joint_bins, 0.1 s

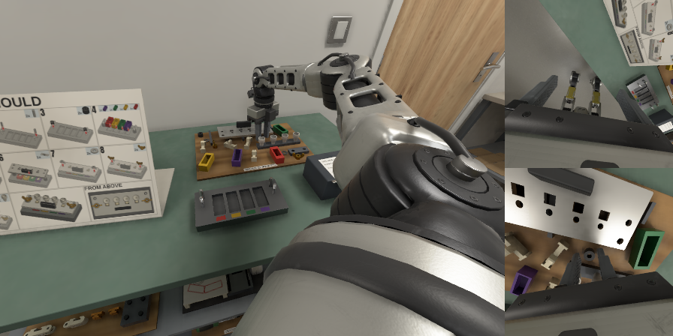R joints 101 67 -119 50 -74 79 -10, 441 -603 30, 0 0 -100, -18 -98 0, 31. L joints 129 15 -102 76 -53 99 -120, 435 41 305, 0 0 -100, 0 -100 0, 110. Torso joints 381. Base. Head -53 40. Camera 91 -69 404, 46 -62 -64, -80 -60 0

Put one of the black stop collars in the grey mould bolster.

127 128 128 127 128 128 127 71 128 128 128 128 128 128 128 255 128 128 128 128 128 128
